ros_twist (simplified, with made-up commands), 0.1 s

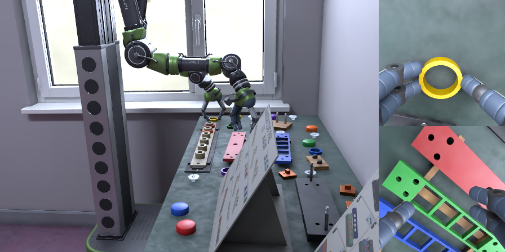R 520 -278 117, 0 0 -100, -68 74 0, 60, tips 0 -39 145, 12 38 147, -12 38 146. L 359 218 18, 0 1 -100, 98 17 0, 40, tips 0 29 145, 12 -29 146, -12 -28 147. Base. Camera 535 -1662 557, -15 94 -29, 99 14 -5

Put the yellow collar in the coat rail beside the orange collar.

right_twist: {linear: {x: 0.000, y: 0.000, z: 0.000}, angular: {x: 0.00, y: 0.00, z: 0.00}}
right_gripper: {position: 0.060}
right_thumb: {thumb_x: 0.000, thumb_y: 0.000, thumb_z: 0.000}
right_index: {index_x: 0.000, index_y: 0.000, index_z: 0.000}
right_middle: {middle_x: 0.000, middle_y: 0.000, middle_z: 0.000}
left_twist: {linear: {x: -0.003, y: -0.005, z: 0.074}, angular: {x: 0.00, y: 0.00, z: 0.00}}
left_gripper: {position: 0.024}
left_thumb: {thumb_x: 0.000, thumb_y: 0.000, thumb_z: 0.000}
left_index: {index_x: 0.000, index_y: 0.000, index_z: 0.000}
left_middle: {middle_x: 0.000, middle_y: 0.000, middle_z: 0.000}
cmd_vel: {linear: {x: 0.000, y: 0.000}, angular: {z: 0.00}}
